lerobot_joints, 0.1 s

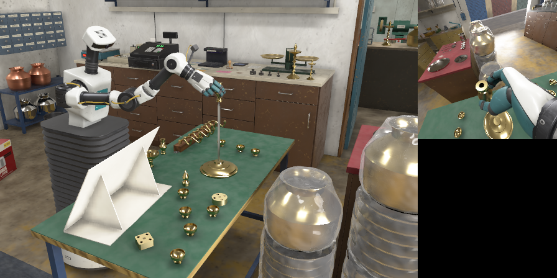R joints 99 -14 49 -1 -77 60, 816 -34 370, 37 63 -68, 86 -51 -1, 31, tips 15 23 124, 24 70 126, 6 67 125, -11 43 56, -22 41 51. Torso joints 155. Base. Camera 1432 -1377 740, -41 83 -37, 90 44 -1
{"j1.pos": 98.7, "j2.pos": -13.8, "j3.pos": 48.9, "j4.pos": -1.0, "j5.pos": -77.1, "j6.pos": 60.4, "grip.pos": 32, "thumb_x.pos": 15.0, "thumb_y.pos": 22.8, "thumb_z.pos": 124.1, "index_x.pos": 23.9, "index_y.pos": 69.9, "index_z.pos": 125.6, "middle_x.pos": 6.3, "middle_y.pos": 67.4, "middle_z.pos": 125.1, "ring_x.pos": -10.5, "ring_y.pos": 43.2, "ring_z.pos": 55.6, "little_x.pos": -21.9, "little_y.pos": 41.5, "little_z.pos": 50.9, "t1.pos": 155.0, "forward.pos": 0.0, "left.pos": 0.0, "turn_left.pos": 0.0}

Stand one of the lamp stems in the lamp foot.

{"j1.pos": 95.6, "j2.pos": -14.1, "j3.pos": 51.6, "j4.pos": -1.6, "j5.pos": -76.8, "j6.pos": 60.0, "grip.pos": 17, "thumb_x.pos": 18.0, "thumb_y.pos": 35.8, "thumb_z.pos": 121.1, "index_x.pos": 23.1, "index_y.pos": 63.7, "index_z.pos": 124.2, "middle_x.pos": 6.3, "middle_y.pos": 61.3, "middle_z.pos": 123.0, "ring_x.pos": -10.8, "ring_y.pos": 43.5, "ring_z.pos": 55.3, "little_x.pos": -21.5, "little_y.pos": 41.4, "little_z.pos": 50.9, "t1.pos": 155.1, "forward.pos": 0.0, "left.pos": 0.0, "turn_left.pos": 0.0}
